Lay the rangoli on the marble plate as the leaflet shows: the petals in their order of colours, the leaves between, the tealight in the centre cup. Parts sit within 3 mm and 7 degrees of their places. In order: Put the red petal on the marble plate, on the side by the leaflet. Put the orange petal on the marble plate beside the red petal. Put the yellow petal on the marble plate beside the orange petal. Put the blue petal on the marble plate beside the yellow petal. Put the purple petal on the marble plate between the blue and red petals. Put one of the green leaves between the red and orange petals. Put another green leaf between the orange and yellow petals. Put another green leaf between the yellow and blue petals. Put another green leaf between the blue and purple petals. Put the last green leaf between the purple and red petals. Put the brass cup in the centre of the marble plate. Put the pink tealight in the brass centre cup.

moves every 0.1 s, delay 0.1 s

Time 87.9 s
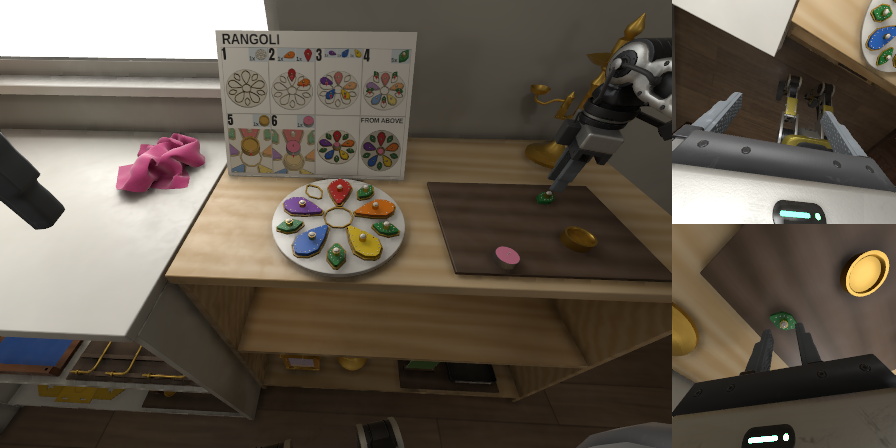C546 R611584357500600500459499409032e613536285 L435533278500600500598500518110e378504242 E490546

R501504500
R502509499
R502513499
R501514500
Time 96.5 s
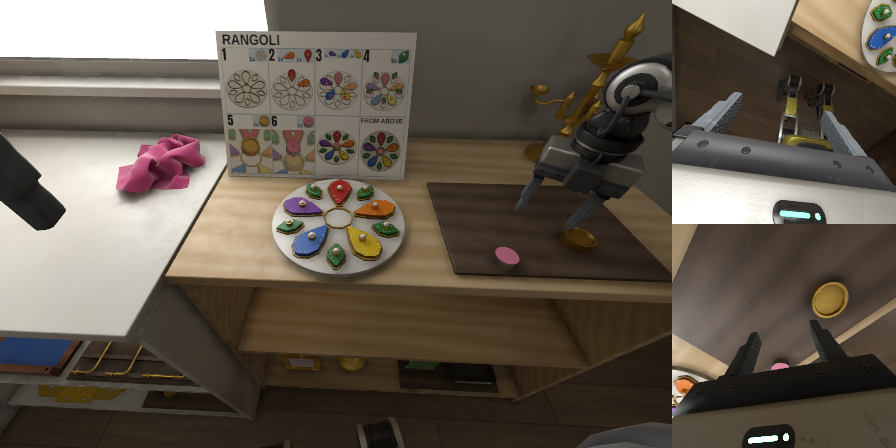C546 R598584330499600500582501443068e625531261 L435533278500600500598500518110e378504242 E490546

R528505490
R514503495
hold
R501500500
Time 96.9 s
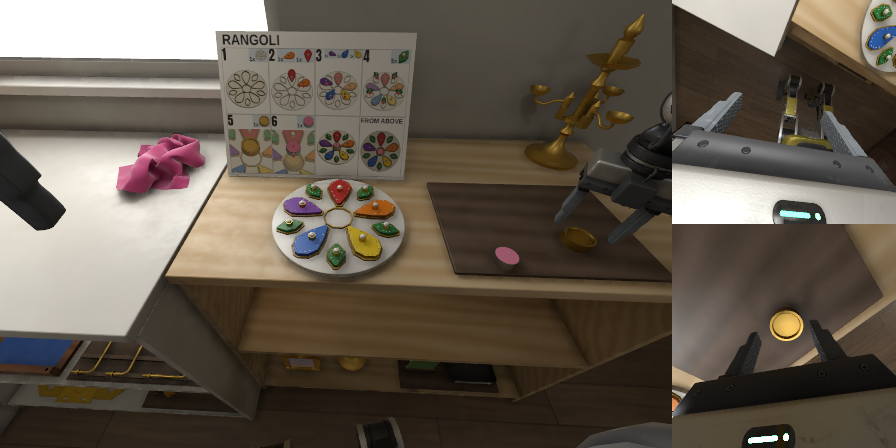C546 R609586327500600500581500441068e626530257 L435533278500600500598500518110e378504242 E490546

hold
hold
R500503500
R499507499
R499510499
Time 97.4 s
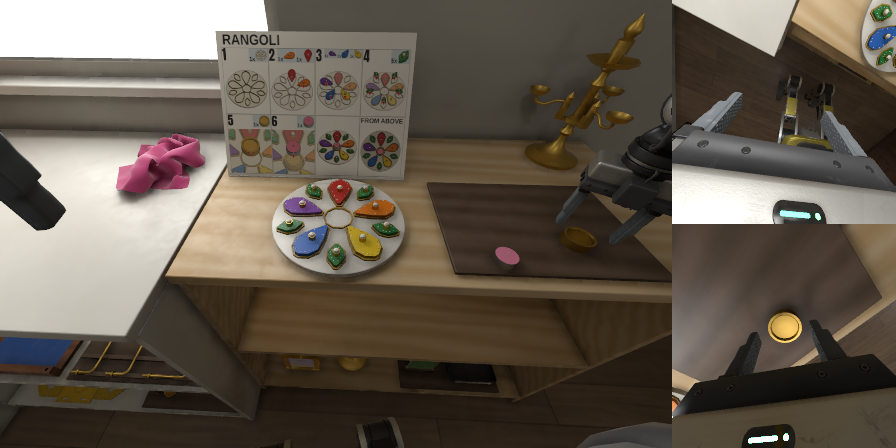C546 R609587327500600500581500441068e626530256 L435533278500600500598500518110e378504242 E490546

R500511500
R501508500
R501505500
hold
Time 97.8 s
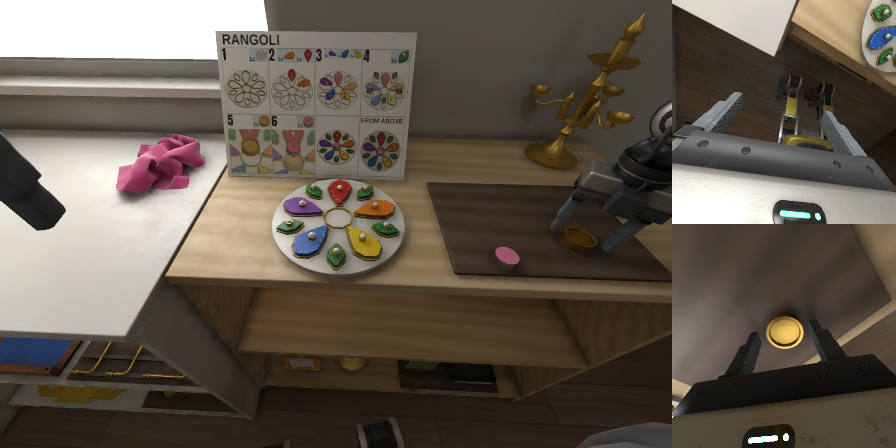C546 R609591326500600500581500441068e626530257 L435533278500600500598500518110e378504242 E490546

hold
R500500500500500500472
hold
hold
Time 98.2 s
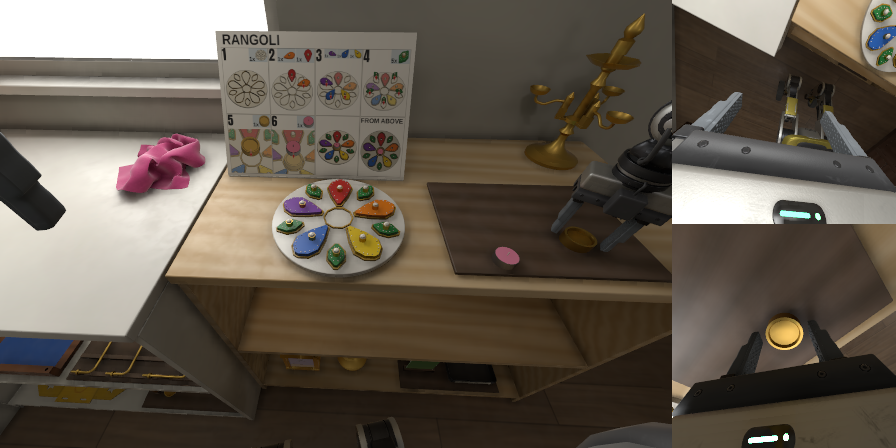C546 R609591326500600500581500441050e626530257 L435533278500600500598500518110e378504242 E490546

hold
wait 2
R500492500
R501485500
R500482500
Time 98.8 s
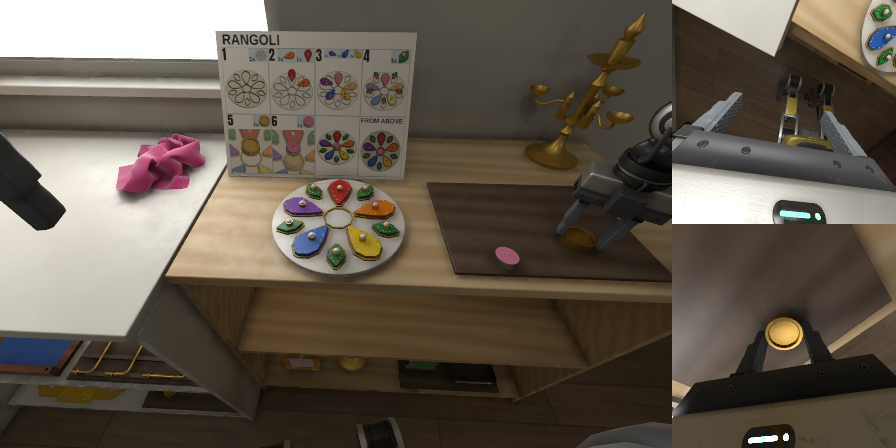C546 R609589326500600500581500441048e626530256 L435533278500600500598500518110e378504242 E490546

R499484500
R499491500
hold
R500500500
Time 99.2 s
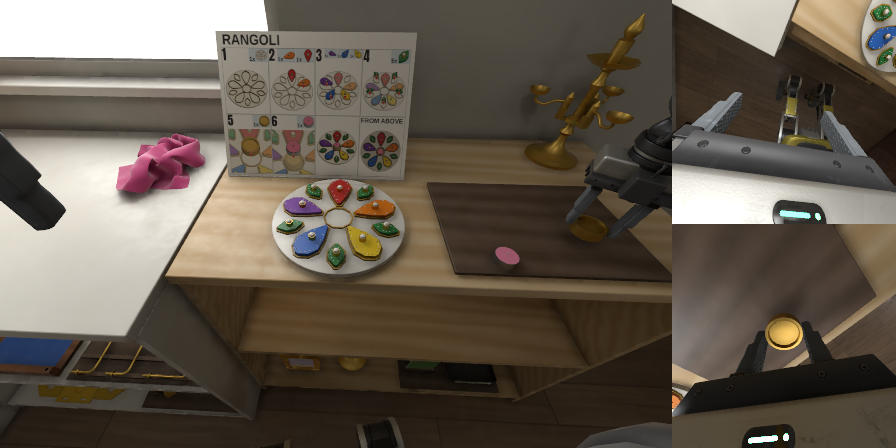C546 R609584326500600500581500441048e627530256 L435533278500600500598500518110e378504242 E490546

hold
R500499500
R497498500
R491497501
R478495503
R465493505
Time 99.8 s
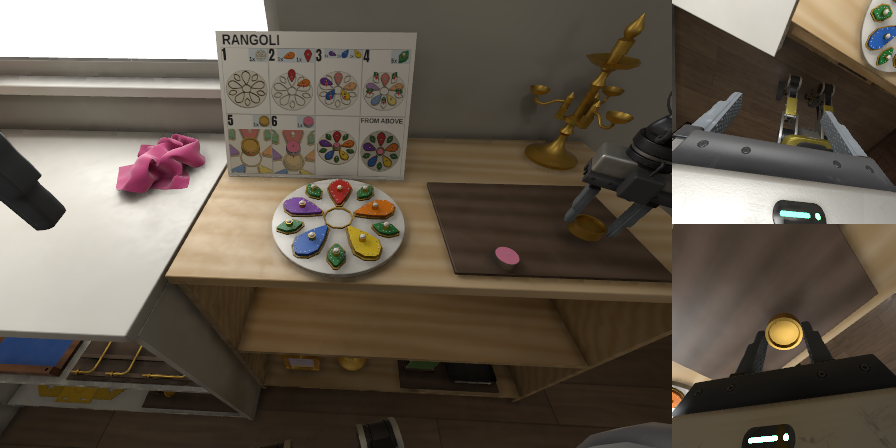C546 R606583327500600500581500441048e626530258 L435533278500600500598500518110e378504242 E490546

R452493507
R444495507
R441498508e486505536
R441499509
